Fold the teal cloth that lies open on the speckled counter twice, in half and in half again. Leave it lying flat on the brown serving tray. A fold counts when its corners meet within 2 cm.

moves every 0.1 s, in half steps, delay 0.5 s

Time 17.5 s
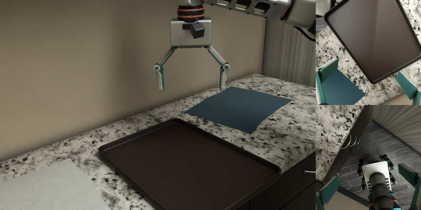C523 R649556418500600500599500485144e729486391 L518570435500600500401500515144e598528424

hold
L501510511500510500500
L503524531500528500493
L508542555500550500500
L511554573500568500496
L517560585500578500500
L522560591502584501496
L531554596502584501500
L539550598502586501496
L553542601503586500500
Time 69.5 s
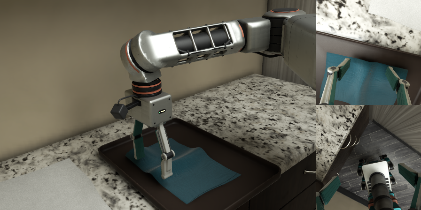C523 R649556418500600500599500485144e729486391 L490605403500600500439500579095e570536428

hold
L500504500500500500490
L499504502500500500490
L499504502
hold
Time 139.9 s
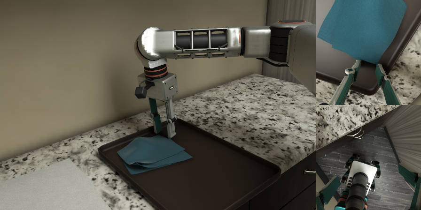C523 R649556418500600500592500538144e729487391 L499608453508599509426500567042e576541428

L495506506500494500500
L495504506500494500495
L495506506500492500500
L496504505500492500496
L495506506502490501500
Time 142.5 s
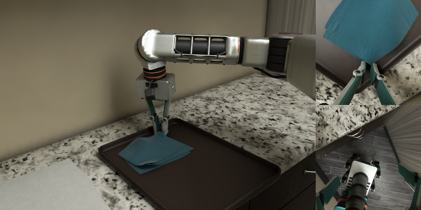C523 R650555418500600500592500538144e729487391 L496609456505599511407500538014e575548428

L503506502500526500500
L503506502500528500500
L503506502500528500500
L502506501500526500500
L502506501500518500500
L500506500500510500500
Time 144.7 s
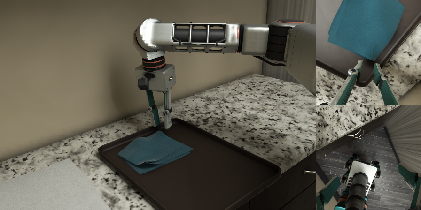C523 R650555418500600500592500538144e729487391 L497602456507599510416500554031e575540428

L533502465496538499520
L530504465496538499500
L528508468496534499500
L520518478496524499500
L512528489
L502532497
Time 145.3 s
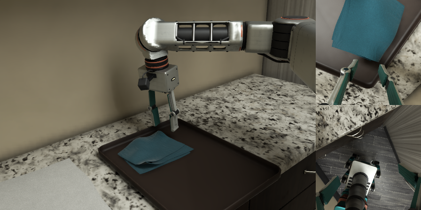C523 R650555418500600500592500538144e729487391 L501602452508599508425500566061e579537428

L500528500
L500522500
L500516500
hold
hold
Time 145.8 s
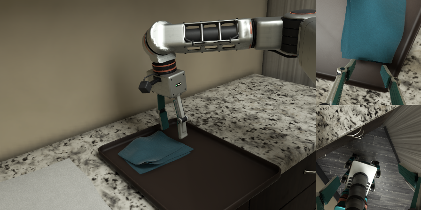C523 R650555418500600500592500538144e729487391 L506605447509599504439502579069e582537428

hold
hold
L500506497500502500504
L501506496500504500510
L503506492498506499500
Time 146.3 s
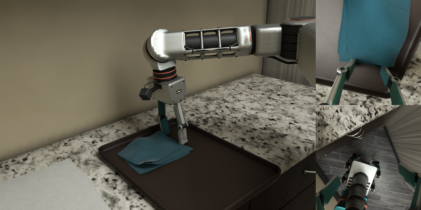C523 R650555418500600500592500538144e729487391 L505609447509600504439502579068e582539428

L503506492498506499515
L505506491500508500500
L505504491500508500506
L506506489
L503504492500506497500
hold
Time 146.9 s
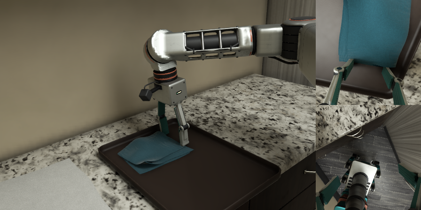C523 R649555418500600500592500538144e729487391 L506609446509600504442502581085e582539428

hold
hold
L504506495500502500505
L503506492500504500510
L503508490500506500500
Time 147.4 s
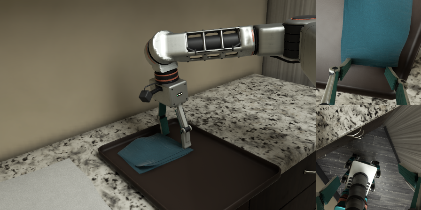C523 R650555418500600500592500538144e729487391 L506609445509599504445502584091e583539428

L502508491498508499514
L502506491
L502504491500506500500
hold
hold
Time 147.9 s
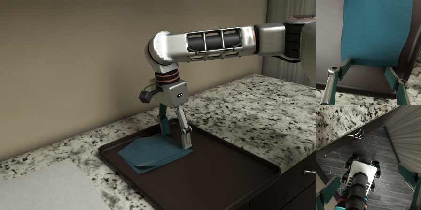C523 R650555418500600500592500538144e729487391 L507610444509599505447501585101e584539427

hold
hold
hold
L499504502
L496504505498500499503
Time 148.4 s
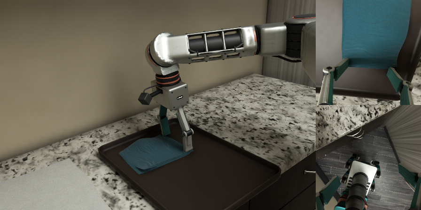C523 R650555418500600500592500538144e729487391 L507610442509599505450501587106e584538427

L495504506
L494504508
L494504508500502500500
L494504508
hold
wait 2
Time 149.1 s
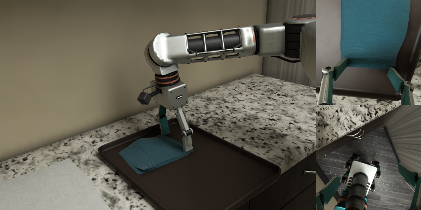C523 R650555418500600500592500538144e729487391 L507611443510599504450502587110e583538428

hold
L499500502508500503500
L498496499512498507495
L497494498512492507500
L497496495508486506494
L494500495505480504500
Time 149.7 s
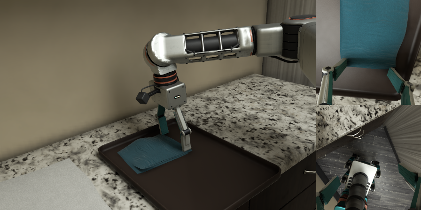C523 R650555418500600500592500538144e729487391 L506611444510599504451502587110e582539428

L492502494502480501500
L495506496497486498500
L497508498494492495500
L500508500494498495500
hold
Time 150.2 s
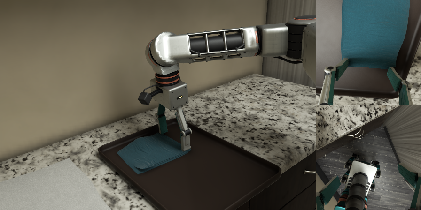C523 R650555418500600500592500538144e729487391 L505609443505599510445495584104e585539427

L500504500
hold
hold
hold
L499500502495500496500
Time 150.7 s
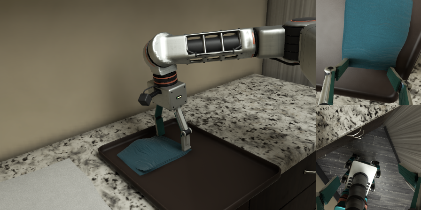C523 R649555418500600500592500538144e729487391 L505610443508600506440500580103e583540428

L499498502491500493511
L499500494491508493500
L502504488495514496500
L502510488504514501500
L501510493511508506500
L501508496511502506500
L501506498505500504495
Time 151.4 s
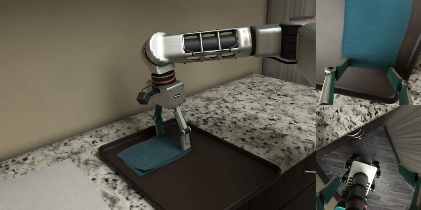C523 R649555418500600500592500538144e729487391 L504610443510599502441504581103e581539428

L499502502
L496502505500502500490
L492500507502502501490
L494502508502504501490
L492502507502504501500
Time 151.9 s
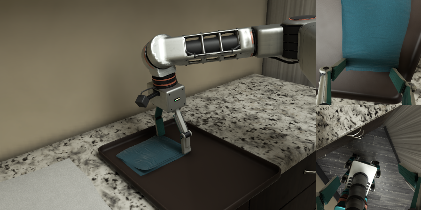C523 R650555418500600500592500538144e729487391 L505611441508599506446499584115e583539428

L494504508
hold
L496504505
hold
hold
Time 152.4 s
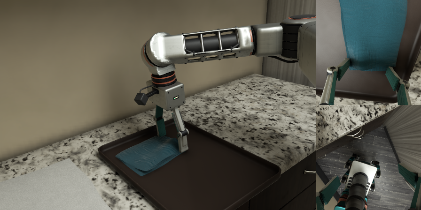C523 R650555418500600500592500538144e729487391 L504610442508600505448500585097e582538428

hold
L498504503503502500492
L495502506503504500490
L494502508502504501490
L494504508502504501496
hold
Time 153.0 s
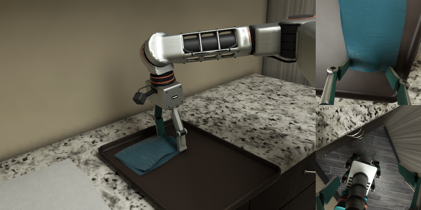C523 R650555418500600500592500538144e729487391 L503610442508600505448500586097e581538428

hold
hold
hold
hold
L496504505502502501490
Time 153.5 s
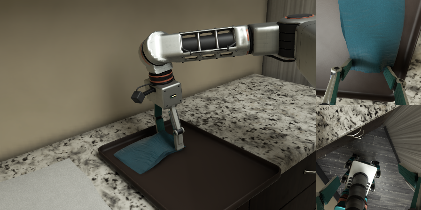C523 R650555418500600500592500538144e729487391 L502609443508600505450500587085e580538428

L495504506503504500490
L494504508503504500490
L494506508501504498494
hold
L499508504500502500500
hold
L499506502
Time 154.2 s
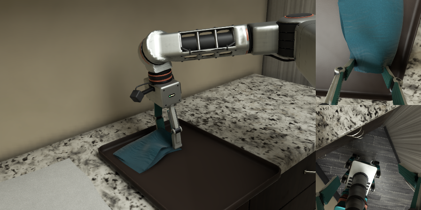C523 R650555418500600500592500538144e729487391 L501609444508599506452498588072e579538428

hold
hold
hold
hold
hold
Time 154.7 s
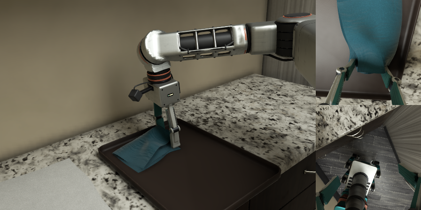C523 R650555418500600500592500538144e729487391 L501609445508600505453499588070e579537428

L500508500504498501506
hold
L502508497504498501512
L504508495502496501500
L505506494500496500505
L507506495500496500500
L507506495500496500507
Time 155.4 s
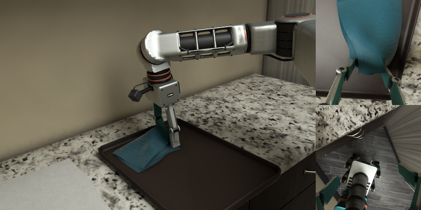C523 R650555418500600500592500538144e729487391 L501609445508599506453498588076e579538428

L508506493
L506506492
L504504495500498500497
hold
L501504498501498498496
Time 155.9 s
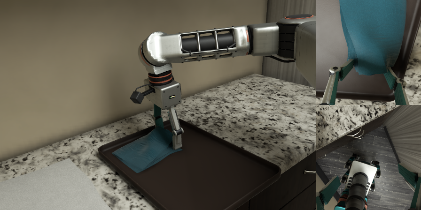C523 R649555418500600500592500538144e729487391 L502610444508599507451498587095e580538428

hold
hold
L502506501500500500500
hold
hold
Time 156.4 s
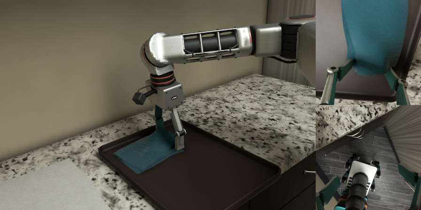C523 R650555418500600500592500538144e729487391 L503610443507599507450498586091e581539428

hold
hold
L501506498501498498509
L504508495500498497515
L505508494
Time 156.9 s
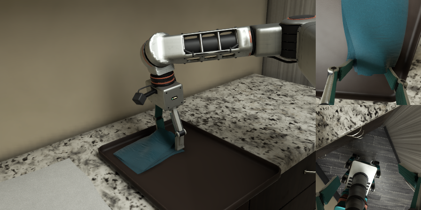C523 R650555418500600500592500538144e729487391 L503610443507600507450498586091e582539428

L505506494500498500500
L504504495500498500500
hold
hold
hold
L503506500498500499500
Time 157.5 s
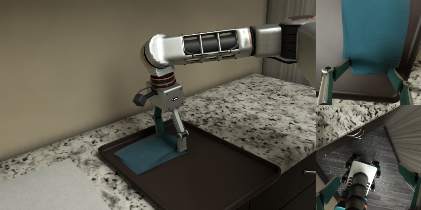C523 R650555418500600500592500538144e729487391 L503611442508599507449498586107e582539428

L505506497
L512506492
L517504488
L522504485
L522506485
L522506485
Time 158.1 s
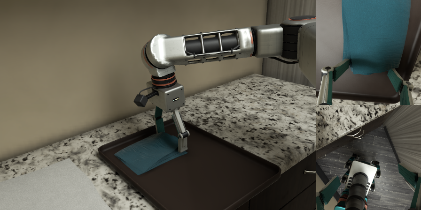C523 R650555418500600500592500538144e729487391 L504611441508600506449498586107e582539428

L521504486
L520504488
hold
hold
hold
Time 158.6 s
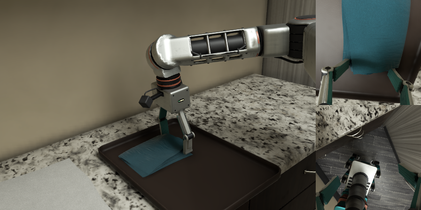C523 R650555418500600500592500538144e729487391 L508611438507600507449498586107e586539427

L501506498
hold
L501504498
L501496498
L500488500497498498519
L499488507498500499500
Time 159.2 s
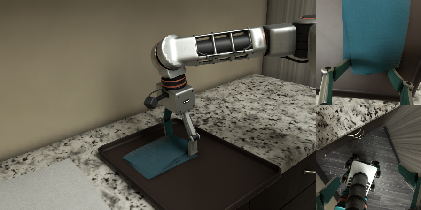C523 R650555418500600500592500538144e729487391 L510611437508600506449498586107e589538427

L496492515500500500535
L490504515500498500500
L484512513500494500500
L476514501498486499500
L472512490498480499500
L471508482497478498500
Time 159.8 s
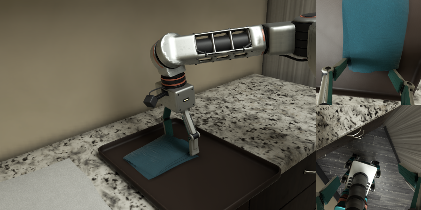C523 R649555418500600500592500538144e729487391 L510609437508600505448500586130e588537427

L474510482494480495500
L483510486494486495500
L492510491
L501506493500498500500
L505504494503500502500
